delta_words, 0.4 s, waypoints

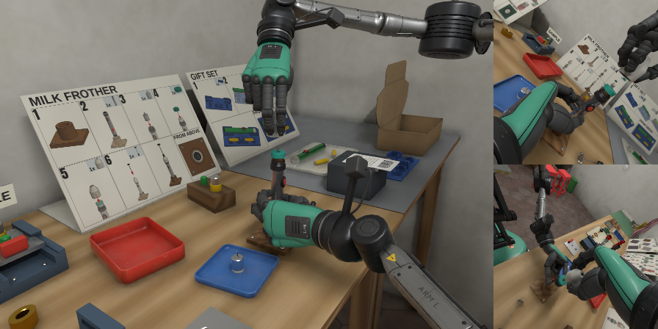R 49 157 634, 0 100 0, -23 0 -97, 24, tips 14 27 124, 24 65 125, 6 67 125, -10 43 56, -22 42 51. L 49 294 626, -6 17 98, 100 0 6, 16, tips 15 -31 124, 25 -62 125, 7 -62 125, -10 -42 56, -22 -41 51. Base. Camera 383, -1 34 94, 100 2 0

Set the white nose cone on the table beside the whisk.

R up 3 cw 3 close 15t501514497i498493498m500494498r500500500l500500500 L right 0 tipaway 0 close 15t504464483i496518492m499517492r500501500l501500500
